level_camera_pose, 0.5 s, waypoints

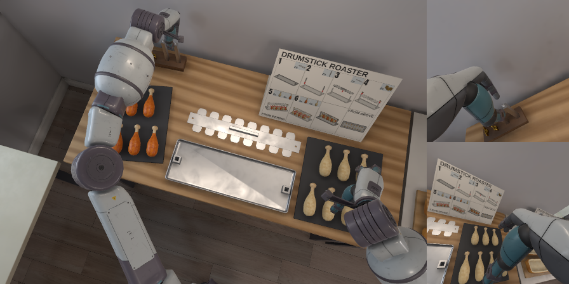R 397 922 123, 0 100 0, 64 0 76, 119, tips 21 -13 152, 30 130 154, 6 130 155. L -148 1026 701, 0 100 0, -22 0 -98, 17, tips 22 -31 153, 23 -83 155, 9 -54 93. Base. Camera 1216, 0 96 28, 100 0 0
R599730281500600500564500576119t500500500i500500500m500500500 L463756425500600500478500402017t500500500i500500500m500500500 B500500500

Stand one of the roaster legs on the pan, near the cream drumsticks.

R599731281 L464766425500600500478500402011t500497500i500503500m500500501
